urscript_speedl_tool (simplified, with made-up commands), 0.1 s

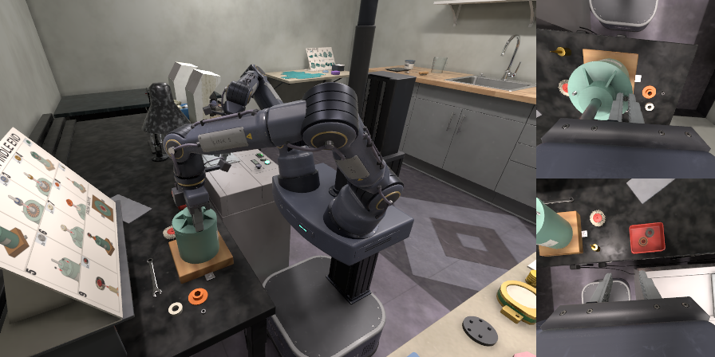R -171 413 889, -33 93 -18, -47 0 88, 48. L -181 450 559, 0 100 0, 47 0 -88, 9. Base. Camera 1366, 0 49 87, 100 0 0

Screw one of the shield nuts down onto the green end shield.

right: speedl(in_tool([0.000, 0.000, 0.000, 0.00, 0.00, 0.00]), a=5)
right: rq_move(145)
left: speedl(in_tool([0.000, 0.000, 0.000, 0.00, 0.00, 0.00]), a=5)
left: rq_move(199)
set_base([0.000, 0.000, 0.00])
